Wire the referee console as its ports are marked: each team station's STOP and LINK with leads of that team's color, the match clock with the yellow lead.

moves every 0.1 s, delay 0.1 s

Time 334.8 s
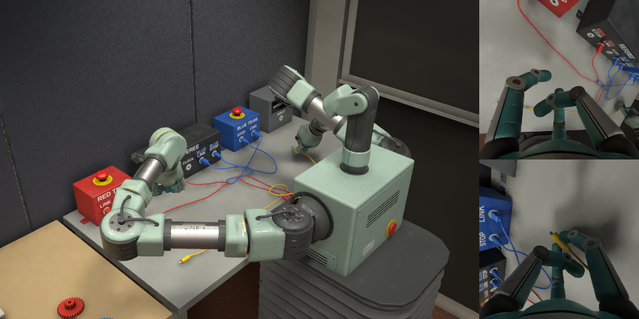C531 R557740673464581547549559436019t500528600i511502647m487503648e541645608 L448711561486587548476450583034t500471602i520488647m480489646e439677467

R525440534499491499500
R528439537499490499500
R529438541499490499500
R529440544499491499500
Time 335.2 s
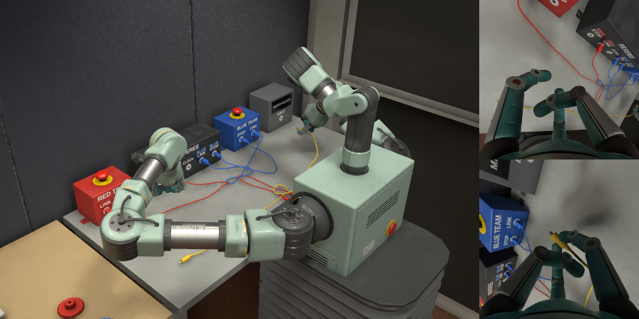C531 R564722683461581543555558440019t500528600i511502647m487503648e554632612 L448711561486587548476450583034t500471602i520488647m480489646e439677467

R527445550500493500500
R524451555
R521459560
R517467561
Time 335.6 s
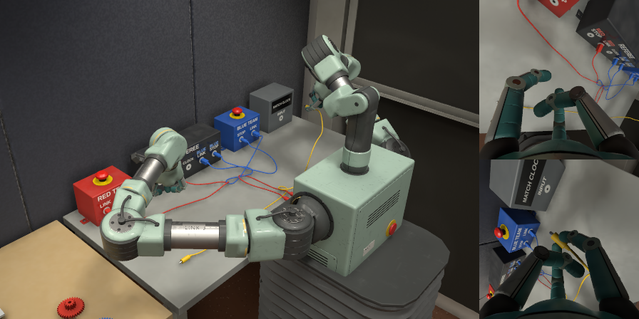C531 R571706698458582539559558444019t500528600i511502647m487503648e567630619 L448711561486587548476450583034t500471602i520488647m480489646e439677467

R510484554
R500503544
R488527529
R476545517
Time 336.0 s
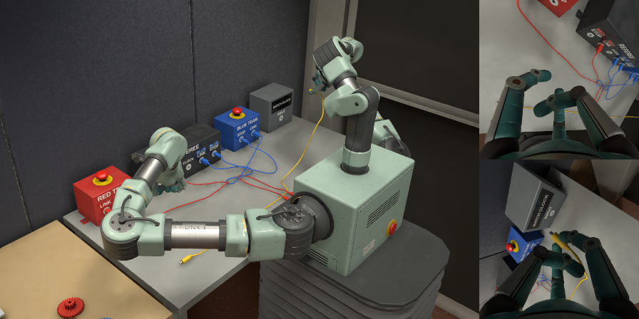C531 R574702715458582539560557444019t500528600i511502647m487503648e574639628 L448711561486587548476450583034t500471602i520488647m480489646e439677467

R466558509e480540511
R461562504
R464559504
R469552505
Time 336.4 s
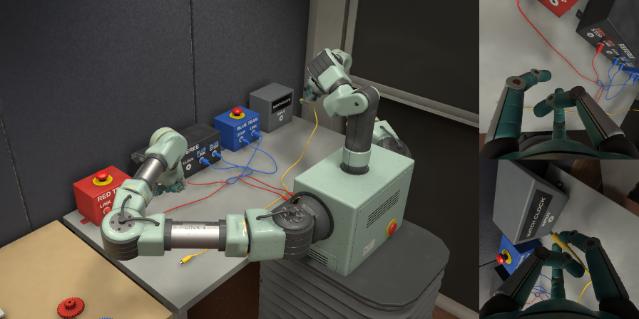C531 R564719718458582539560558444019t500528600i511502646m487503648e567650631 L448711561486587548476450583034t500471602i520488647m480489646e439677467

R477545507
R482539509
R487532509
R491524508
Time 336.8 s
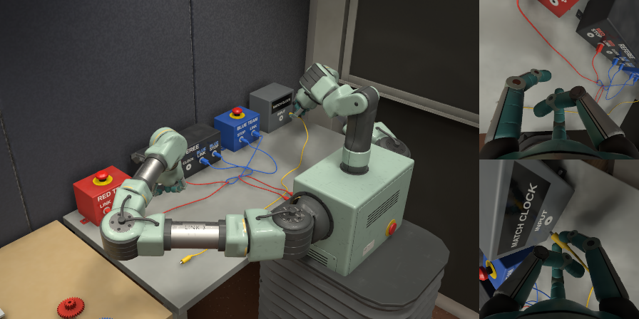C531 R556733721458582539560558444019t500528600i511502646m487503648e565661633 L448711561486587548476450583034t500471602i520488647m480489646e439677467

R495514504
hold
hold
R500499499
